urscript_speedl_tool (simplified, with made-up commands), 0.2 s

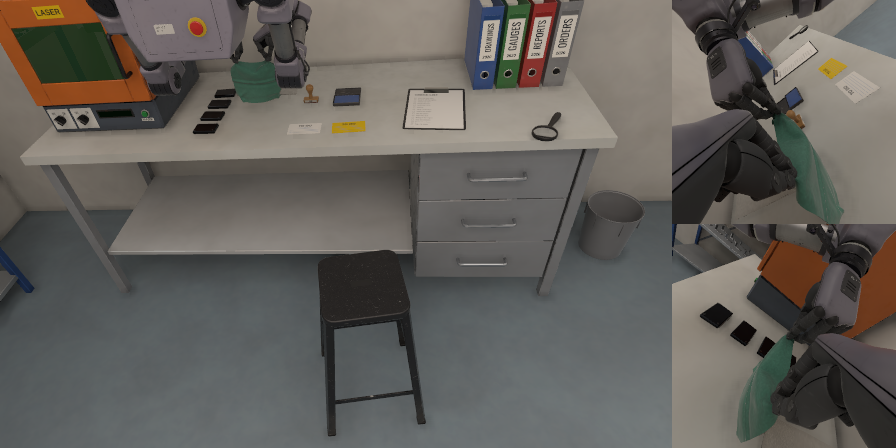R -329 684 1738, 1 100 9, -97 -1 23, 0, tips 14 41 124, 20 48 125, 5 42 122, -12 43 56, -28 40 51. L -456 684 1748, 0 100 9, -100 1 -7, 0, tips 14 -43 124, 21 -50 125, 5 -44 124, -12 -43 56, -28 -40 51. Base. Camera 1773, -6 67 74, 100 9 0

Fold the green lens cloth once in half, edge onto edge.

right: speedl(in_tool([-0.121, 0.016, -0.027, 0.02, 0.32, 0.08]), a=5)
right: rq_move(254)
right: set_thumb([0.000, 0.000, 0.000])
right: set_index([0.000, 0.000, 0.000])
right: set_middle([0.000, 0.000, 0.000])
right: set_ring([0.000, 0.000, 0.000])
right: set_little([0.000, 0.000, 0.000])
left: speedl(in_tool([-0.125, -0.020, -0.028, -0.03, 0.28, -0.07]), a=5)
left: rq_move(255)
left: set_thumb([0.000, 0.000, 0.000])
left: set_index([0.000, 0.000, 0.000])
left: set_middle([0.000, 0.000, 0.000])
left: set_ring([0.000, 0.000, 0.000])
left: set_little([0.000, 0.000, 0.000])
set_base([0.000, 0.000, 0.00])
